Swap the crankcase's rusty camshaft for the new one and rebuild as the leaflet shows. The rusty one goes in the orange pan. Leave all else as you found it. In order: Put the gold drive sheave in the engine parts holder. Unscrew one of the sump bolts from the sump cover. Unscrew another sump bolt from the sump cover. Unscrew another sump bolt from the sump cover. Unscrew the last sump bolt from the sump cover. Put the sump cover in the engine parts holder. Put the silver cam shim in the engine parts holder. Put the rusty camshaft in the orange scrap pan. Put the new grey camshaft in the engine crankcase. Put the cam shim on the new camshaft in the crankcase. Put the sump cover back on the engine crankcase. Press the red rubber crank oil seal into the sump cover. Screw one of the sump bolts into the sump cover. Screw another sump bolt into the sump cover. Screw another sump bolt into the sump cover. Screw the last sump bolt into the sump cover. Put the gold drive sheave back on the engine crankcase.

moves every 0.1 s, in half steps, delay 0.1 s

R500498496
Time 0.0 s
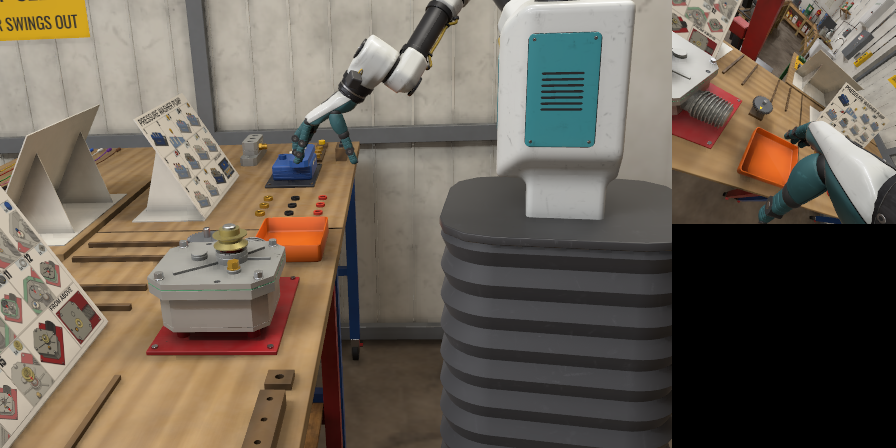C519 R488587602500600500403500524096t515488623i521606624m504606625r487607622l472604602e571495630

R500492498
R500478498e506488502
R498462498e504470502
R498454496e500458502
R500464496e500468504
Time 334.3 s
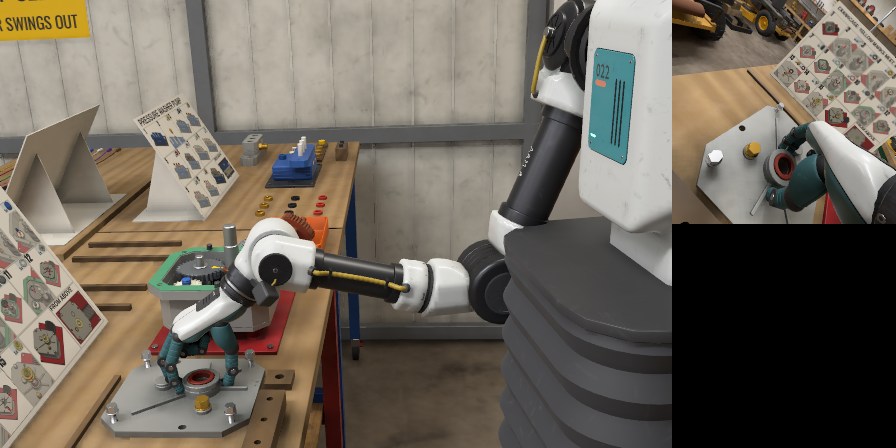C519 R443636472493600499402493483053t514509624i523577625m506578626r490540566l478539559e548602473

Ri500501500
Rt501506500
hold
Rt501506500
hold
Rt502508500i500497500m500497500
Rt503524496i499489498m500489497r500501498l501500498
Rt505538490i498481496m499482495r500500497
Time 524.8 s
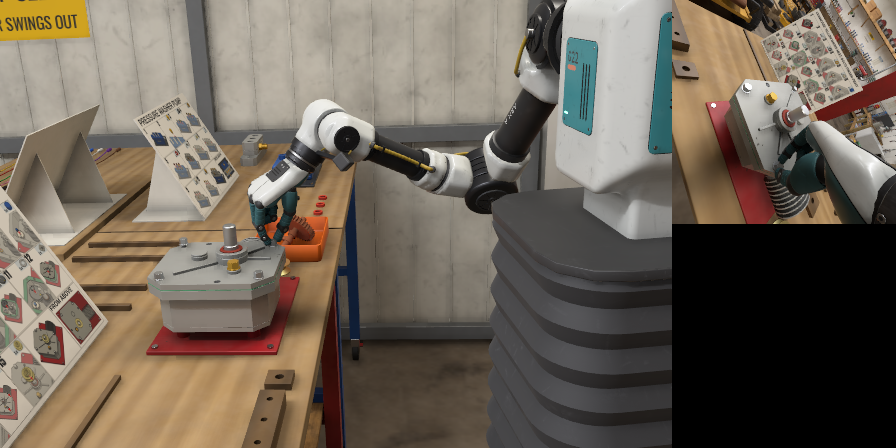C519 R465608544493598517408500460000t512537624i516558625m506544565r491541557l479540552e563590559

R499496503495534498500
hold
Rt509517494r500502499l500501499
hold
hold
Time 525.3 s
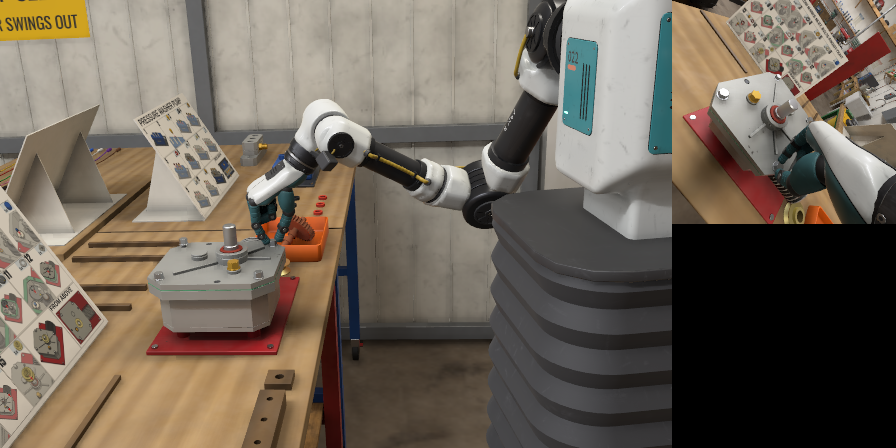C519 R465608544498599514402500480000t512536624i516558625m506545563r490543556l478542551e560594552

Rt505511497i501491497
Rt500502500i500498500r500499500
R503498501503492501500t500498500i500502500
R502498499505480502500t500496500i500503500
R504500498511458504500t500493499i499505499m500500502r500499502l500499501
R505498496514436506500t501494500i499505500m500499505r500499504l500499503
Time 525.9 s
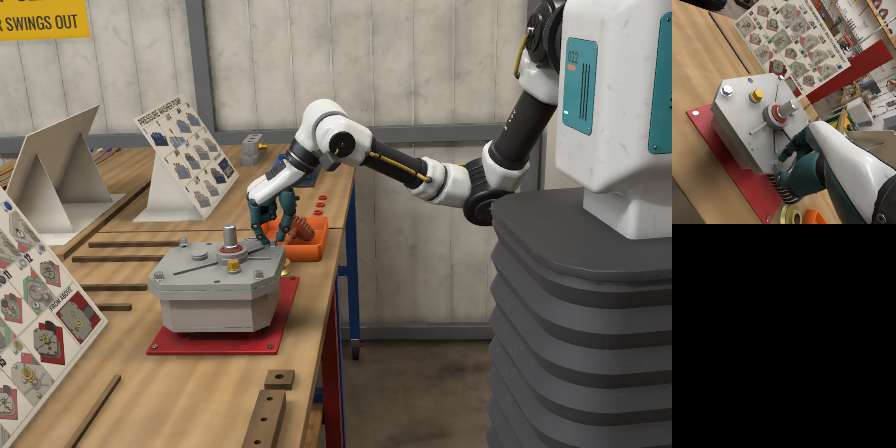C519 R465608545496599516404500472005t512533624i516562625m506545563r490542556l478542551e561594553

R505496497515418508500t502496500m500499504r500499507l501497504
R507498497513408509500i500501500m500498505r500499506l500499504
R505498497509402509500t502499500i500499500m500500506r500499505l500499505
R505498497503402507500t501500500r500500503l500500504
R506498495500414504500m500501504l501499503
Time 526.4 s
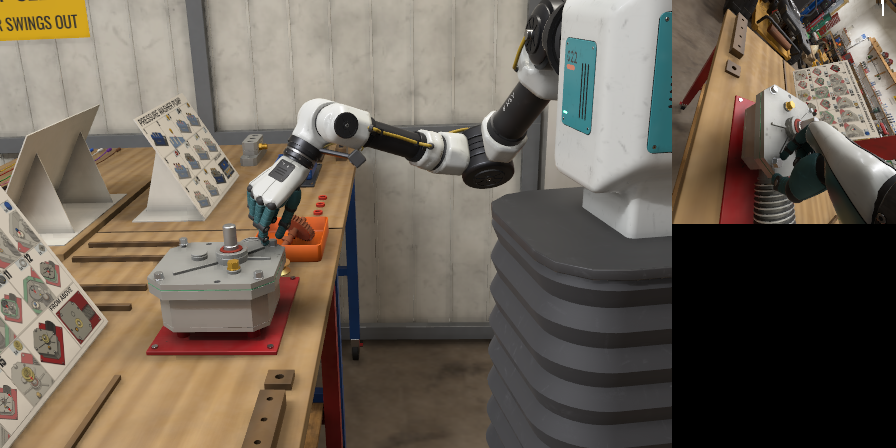C519 R465608545476596517445501416011t515528624i515565625m507543572r490540564l478540557e563582570

R503496496499432503500r500500501
R501496497498460501500
R500496500
R500498500500496500500
hold
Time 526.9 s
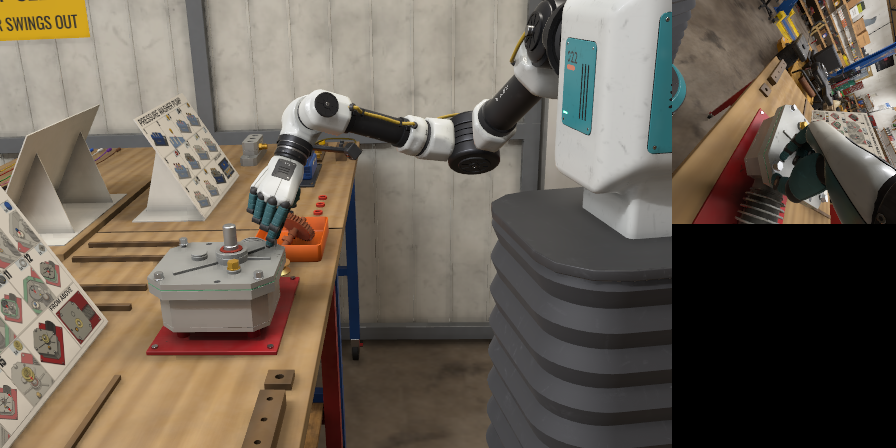C519 R465608545470595506482500402011t515528624i515565625m507544574r490540566l479539559e558576573

hold
R501496497500502500500t500504500i500495500
hold
R501496497500504500500t500504500i501495500
Rt500503500i500498500
R502498499500504500500t500503500i500500499
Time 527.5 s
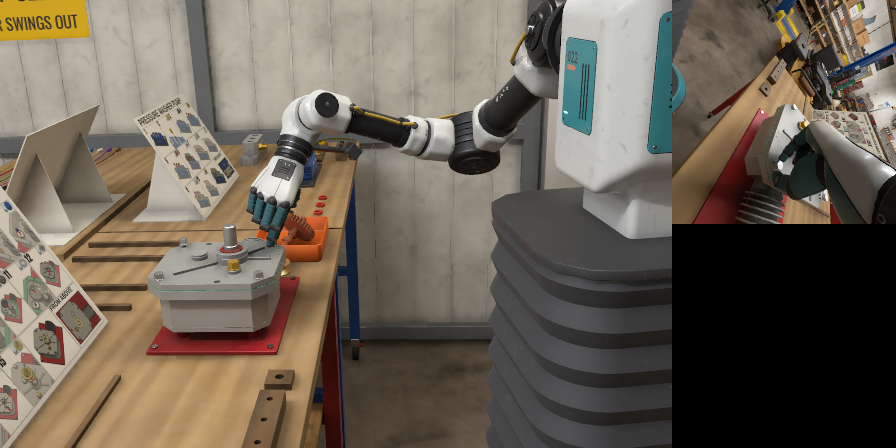C519 R465608545470595506481500402005t515532624i515561626m507544574r490540566l479539559e558576573

R502498499500504500500t500503500
R501498497500506500500t500504500
R500496496500512500500i500501500
R500496496500530500500t500499500
R500496496502552499500t501506498i501494498m500500499r500500499
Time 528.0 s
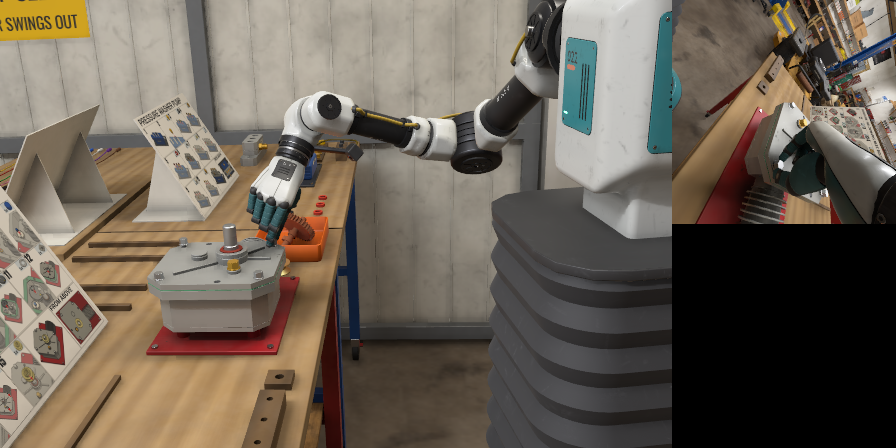C519 R465608545470595507476500403002t515536624i515563625m507544574r490540566l479539559e560576574

R499496494498574496500t502512495i502487496m500500497r500500497l500500498
R498496492495588494500t502516494i503483494l501500497
R497496493491598491500i502484495m500500497r500500497
R496496495486600489500m500500497r500500497l501501497
R496496497482596491500t505515495i502487496m500500497r500500497
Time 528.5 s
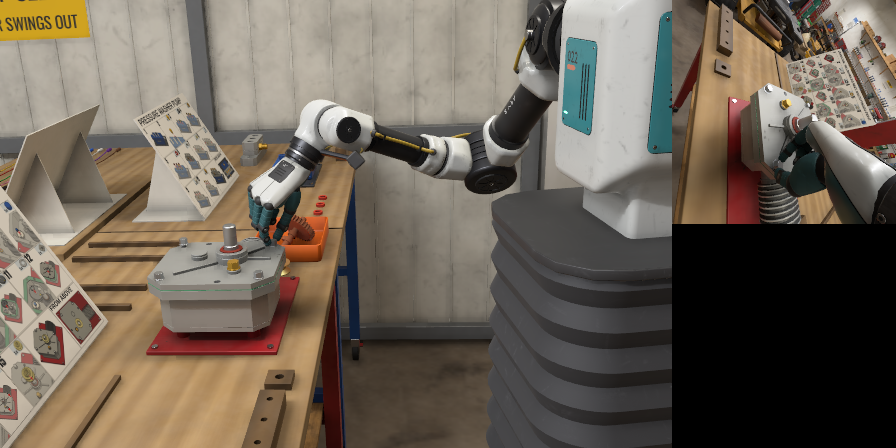C519 R465608545483597519425500434000t513537623i516560625m507544571r490540563l479539557e564586565

R496496500481586494500m500500497r500500497l500500498
R498496501484568494500t507516495m500500497r500500497l500500498
R501496502489548496500
R501496502495526498500t509516495m500500497r499501498l500501498
R500498500
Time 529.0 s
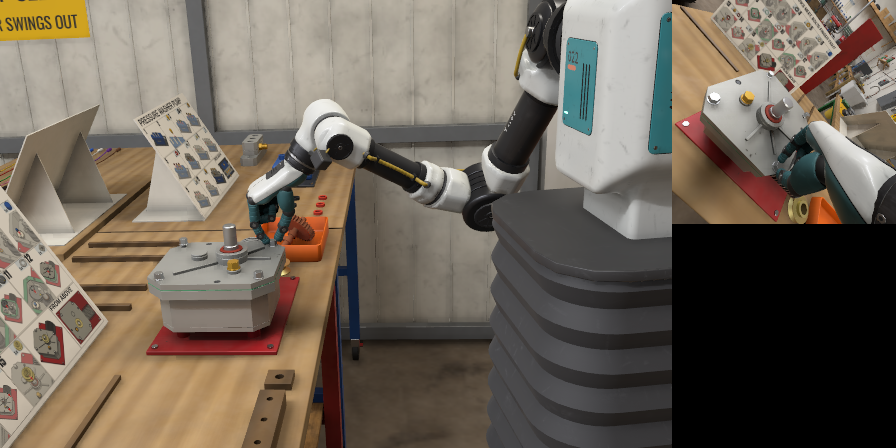C519 R465608544499600510400500493000t510538623i517559625m507544567r491540558l479540553e560595549

Rt511515495m500500497l500501499
Rm500501498r500501499l500501499
hold
Rt506508498i500494498
R502498499502498499500t499500500i500499500m500499501r500499501l500499501
Rt500498500i500502500
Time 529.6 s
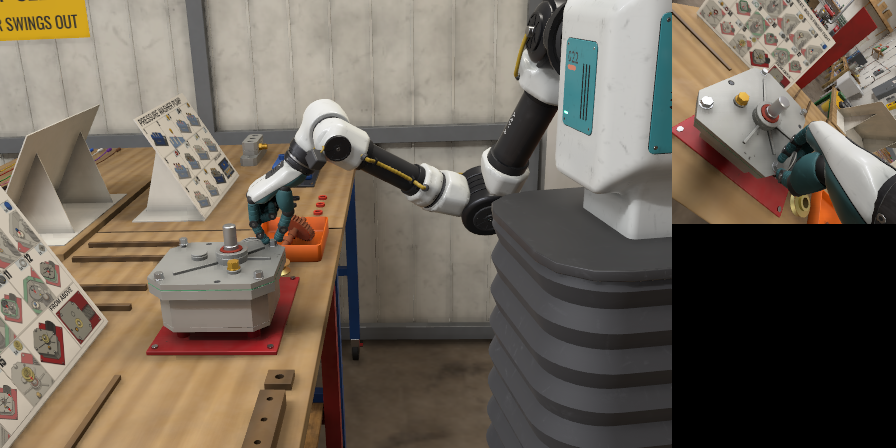C519 R465608544500600509400500497000t510538623i517559625m507545563r490541557l478541551e559596548

R502498499500496500500t500496500i500504500
R502492499t501496500i500504500
R501482497501498502500
R491466495503496501500t501496500i499500500m500500503r500500502l501500501
R473450495507490501500t503496500i499500500m500500506r500500504l500500503
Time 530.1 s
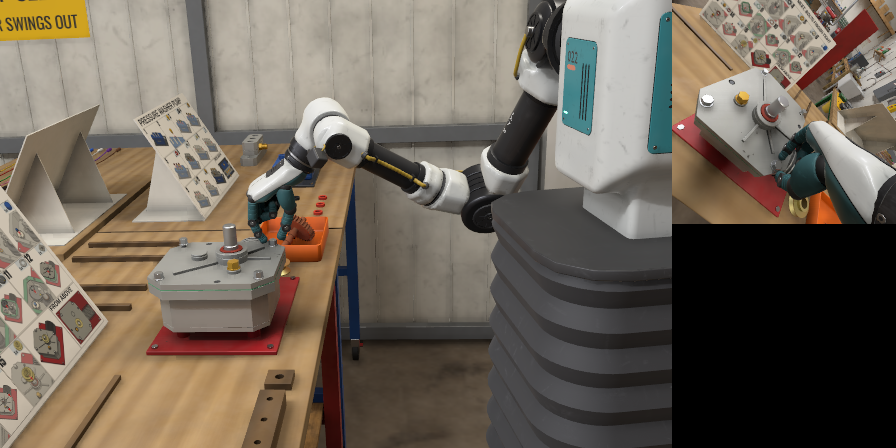C519 R465606545499600510400500496006t510533624i517565625m507544564r490540558l478540552e558595549

R442452499512474501500t504496500i499500500m500500506r500499504l500499503
R407470501517458503500i499501500m499500506r500501504l500500502
R382488504522444505500m499499503r500501503l500500502
R374494506521438507500t501500501m500500502r500501503
R381498507520442508500m500500502r500500502l500500502
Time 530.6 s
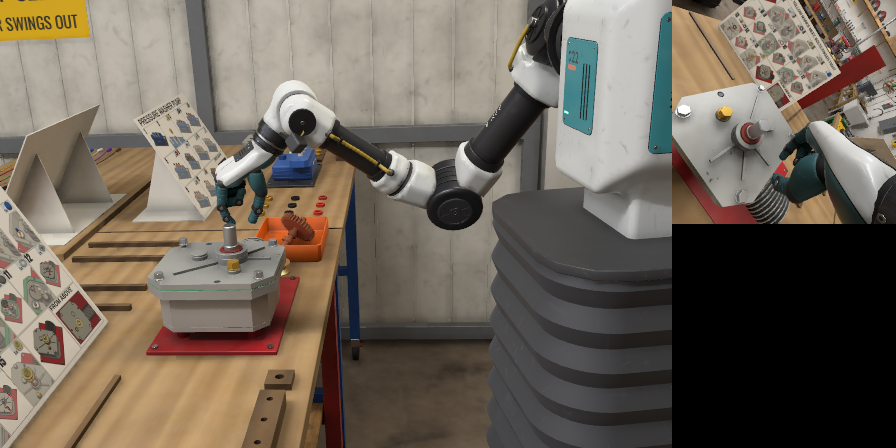C519 R445599546493597521406501466011t514528624i516565625m506543572r490541564l478540556e537588541

R401502506513452509500r500500502
R428506502511464508500l501500502
R456508501505476506500
R480508501503488505500
R496504500502494504500l500499501
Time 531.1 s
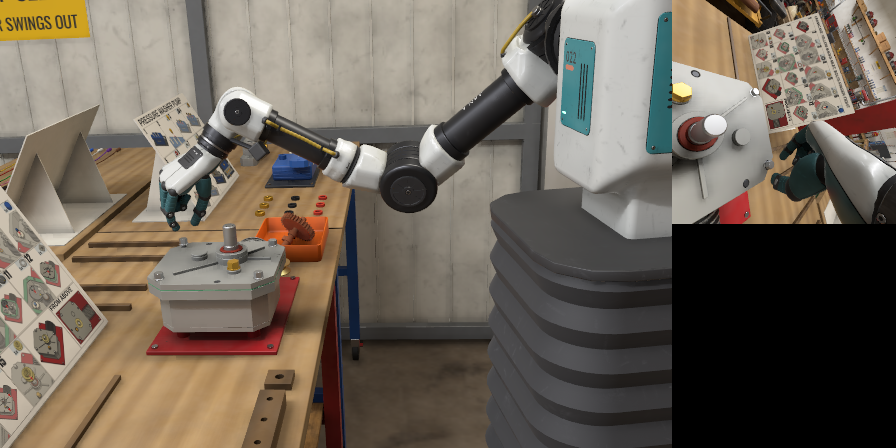C519 R425601547481595525422501438010t515529625i516565625m506543574r490541566l479540559e525580537

hold
R503498496500500500500
hold
hold
hold
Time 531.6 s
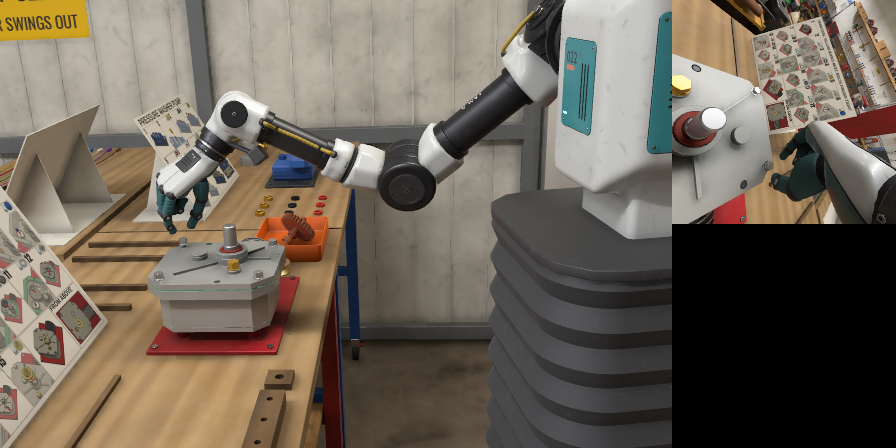C519 R424602547480595525423500436010t515529625i516565625m506543574r490541566l478539560e525580537

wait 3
R502508499
R502520499
R504528498
R504524498
R504514498
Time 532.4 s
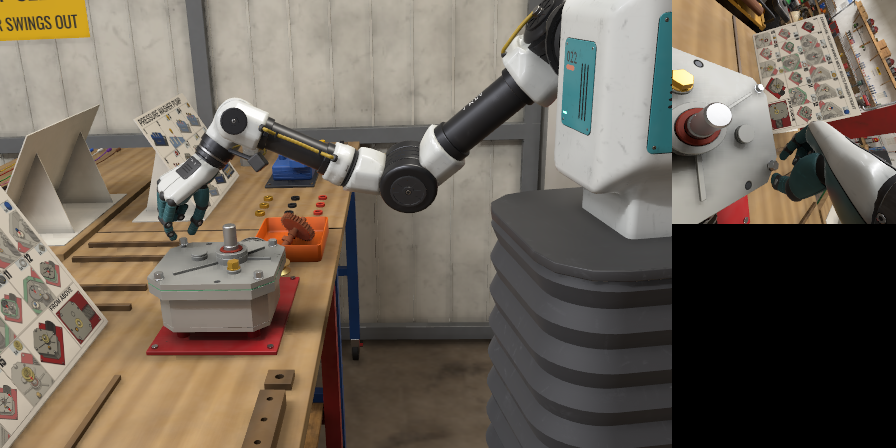C519 R424606548480595525423501436010t515529625i516565625m506543574r490541566l478539560e526581537

hold
hold
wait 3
R503494496
hold
hold
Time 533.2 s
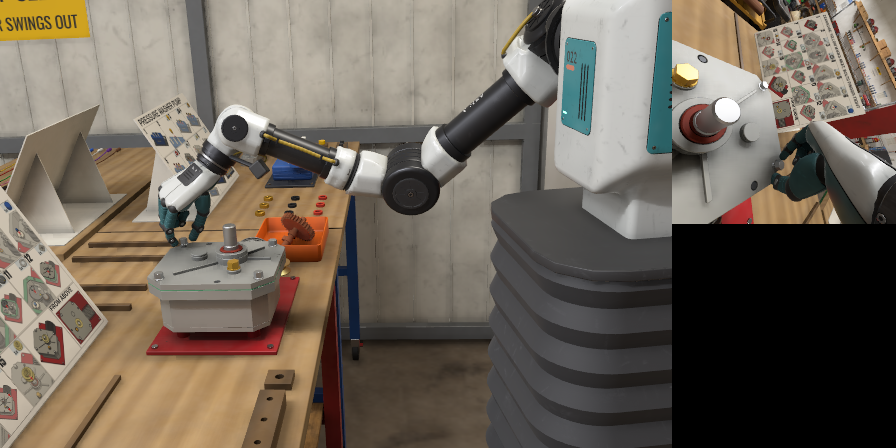C519 R425607547480595525423500436010t515529625i516565625m506543574r490541566l478539560e526582537

hold
Rt500506500i500496501
R502496499500502500500
R502496499500504500500t500506500i500495500
Rt500505500i500492500
R503496496500504500500t500505500i501493500
R504496498498504501500t501504498i501495498
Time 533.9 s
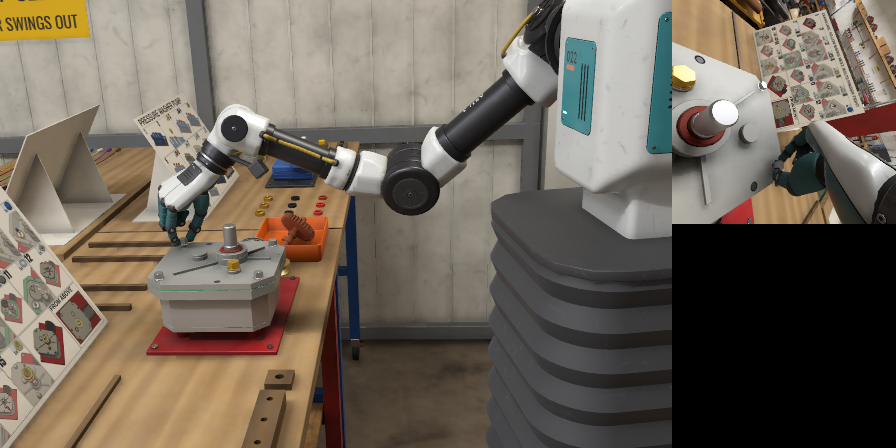C519 R424607547480595525422500438002t515535625i515560627m506543574r490541566l478539560e526582536

R502498499497506499500t501511496i502490495m500500498r500500498l501501498
R502496499496512497500t502517494i503484493m500500497r500500497
R501494497493534495500t502517494i503482493m500500497l501500497
R499494498485556492500m500500497r500500497l500500498
R498494501473580491500m500500497r500500497l500500498
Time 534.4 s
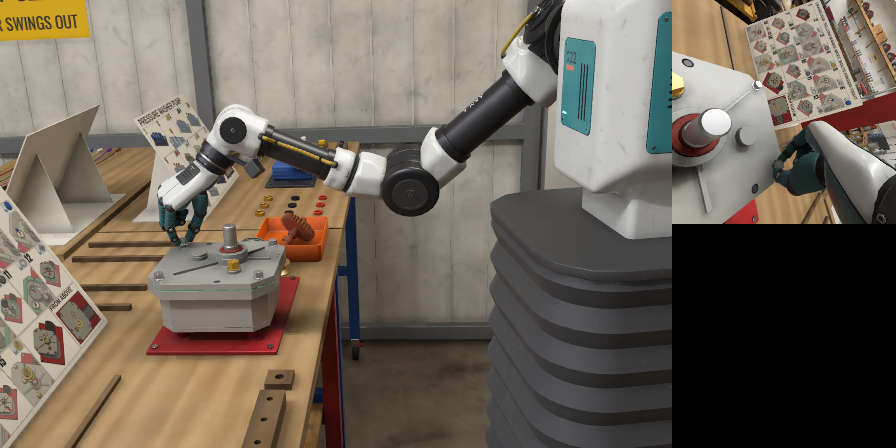C519 R424608548485596524415500447000t515537624i516559626m506543571r490541564l479540557e526582535

R499494503465596492500m500500497r500500497l500500498
R500494504459606498500m500500497r500500497l501501498
R503494505458610505500
R505496506458610514500t504517494m500500497r500501497l500501498
R508496503461610521500
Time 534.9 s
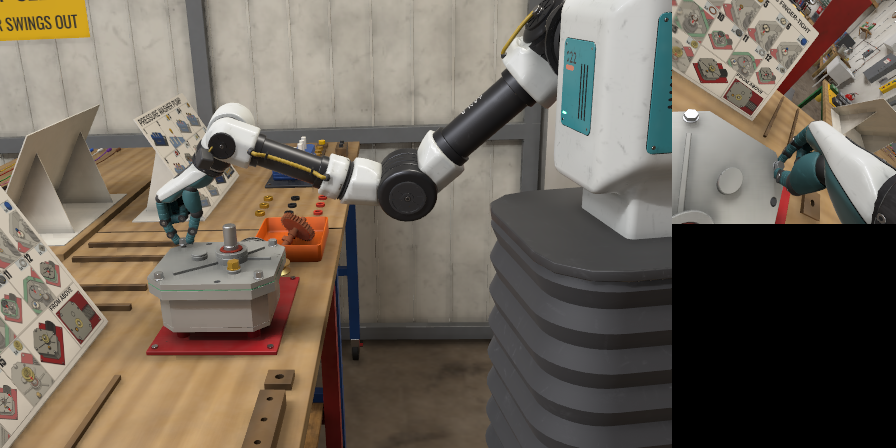C519 R424608548500600500403500522000t514537624i516559625m506544567r490541559l479540554e524582529

R510496502467610525500m500500497l500500498
R510498497476610527500m500501498r499501498l500501498
R509498496484608526500
R507498492490606525500
R505496491495602518500
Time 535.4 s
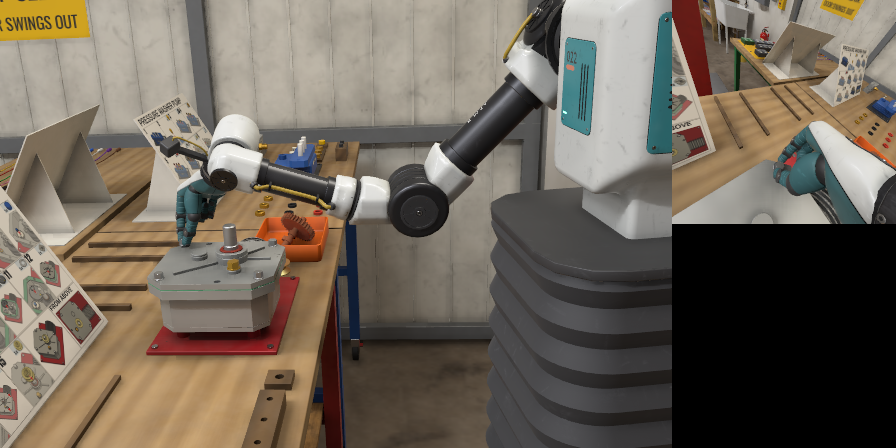C519 R425608548468594489467500594000t514536624i516559625m506545563r490542556l478542551e525586517

R503496492499594512500
R501496493501574506500
R500496496501552502500
R501494497500528500500
hold
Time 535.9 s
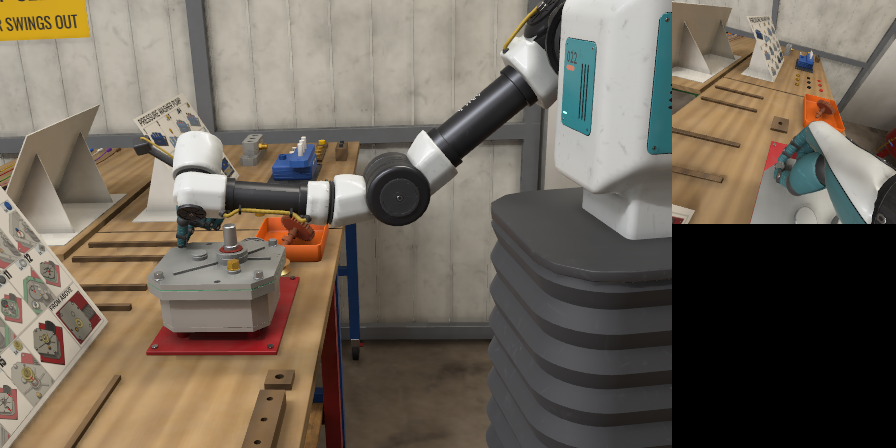C519 R425608547461591511527500596000t513536624i516559625m506545563r490542556l478542551e516576509

Rt506517494m500500499r500501500
hold
hold
Rt502509497i501492497
Rt499500500i500500501m500500501r500499500
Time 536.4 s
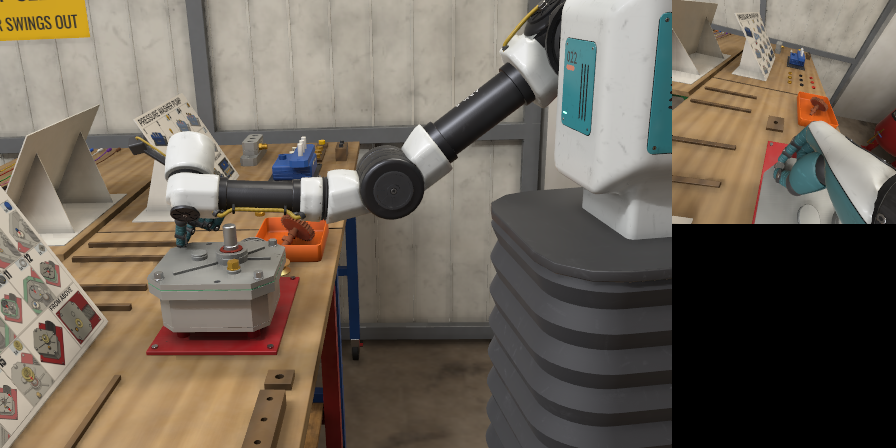C519 R425608547462591513531500595001t514536624i516559625m507545563r490543556l478542551e515575509

R502496499500492500500t500498500i500502500
R503496501500480500500t500496500i500504500
R505498502499452498500t501493500i499506499m500500502r500499502l500499501
R504496505500426496500t501494500m500499505r500497503l501497503
R503496505502406490500i499502500m500499504r500499506l501498505
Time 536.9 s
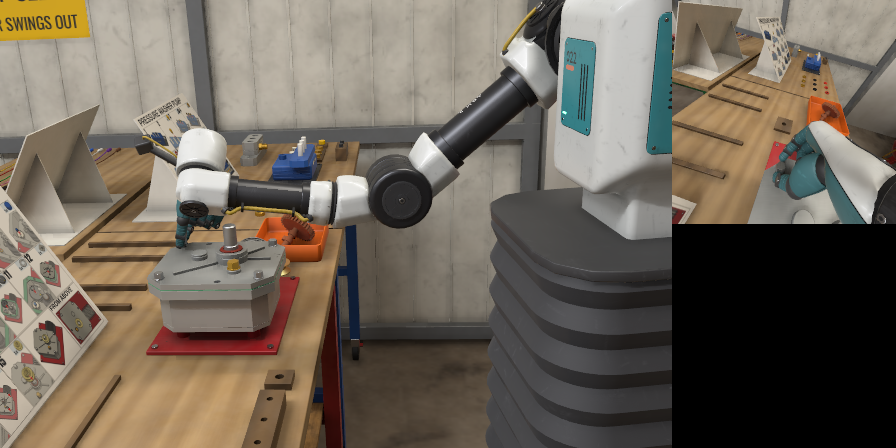C519 R425608547461592501503500600011t514529625i515565625m507544566r490540558l478540552e521582513

R498494505506394484500t501499500m500498505l500499503
R497494504511388477500i500499500m500498504r500500503l500500502
R496494500518388473500m500499504r500500502l500500502
R494494496526388472500r500500502
R494494492533390475500r500500502
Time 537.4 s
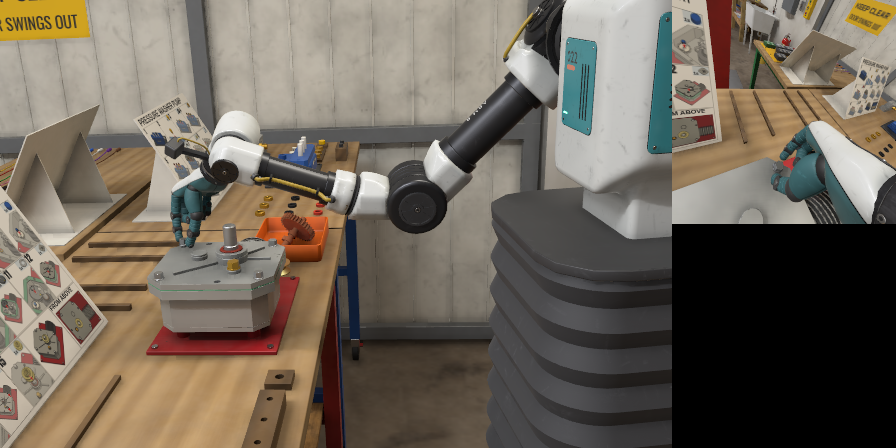C519 R424607548488598487422499563011t515528625i515566626m507542572r490540563l478539557e525585526

R497494490538390482500m500501501r500500502l500500502
R500494491543388488500r500500502
R505496491546388498500m499501501
R507498492545388505500m499501501l501500501
R511498495539388512500m500501502
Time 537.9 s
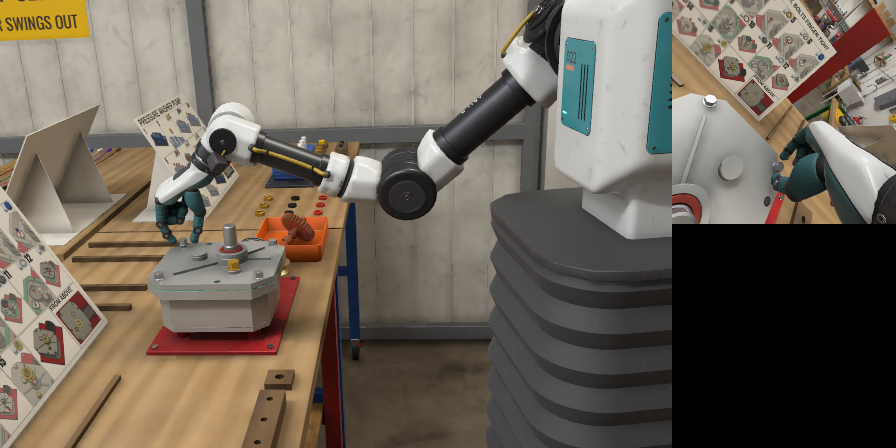C519 R424607547497599515401499484011t515528625i515566626m506543573r490540566l478539559e524582530

R511498499532386516500
R509498500522386518500
R508498503514392515500
R506498504505404511500
R506496504501420506500
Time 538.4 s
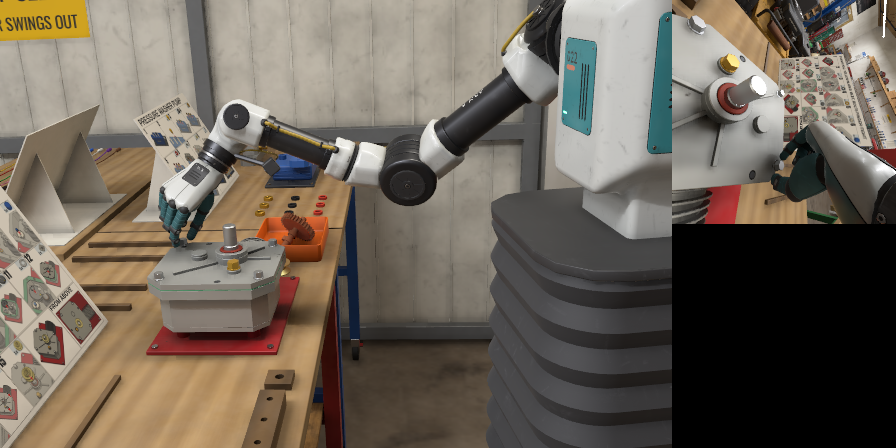C519 R425607548465592519454501411011t515528625i515566626m507543575r490540566l479539559e526579542

R504496500499450503500
R504494498
R504496498500494500500
hold
hold
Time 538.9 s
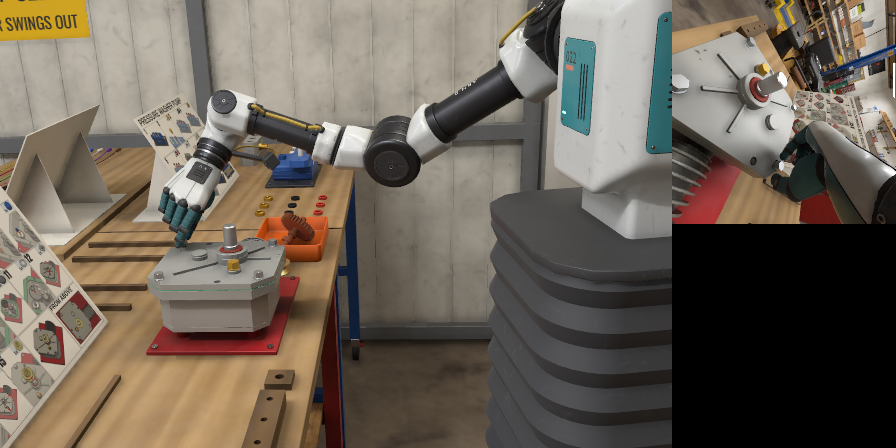C519 R425607548460591507482500402011t515528625i515566625m507543575r490540566l479539559e520571545

hold
R502496499500502500500t501506500i501495500
R503496496500504500500
Rt500505500i500494500
R503496496500504500500t500505500i500495500
Rt499505500
